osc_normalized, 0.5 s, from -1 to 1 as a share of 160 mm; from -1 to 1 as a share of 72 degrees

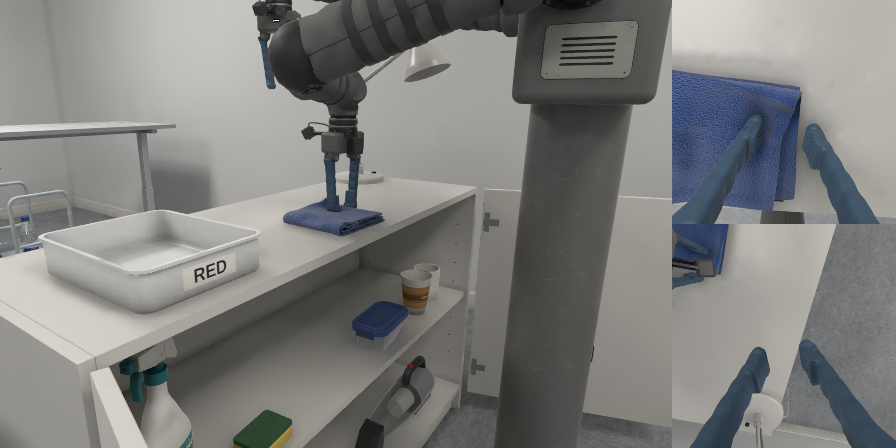R 654 -187 1076, 0 0 -100, 99 17 0, 34. L 448 -79 806, 1 0 -100, -32 -95 0, 44. Camera 84 878 1035, 36 -90 -26, -93 -37 0

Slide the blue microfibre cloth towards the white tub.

[0.000, 0.000, 0.000, 0.000, 0.000, 0.000, 0.45, 0.004, -0.003, 0.001, 0.001, 0.002, 0.001, 0.90]
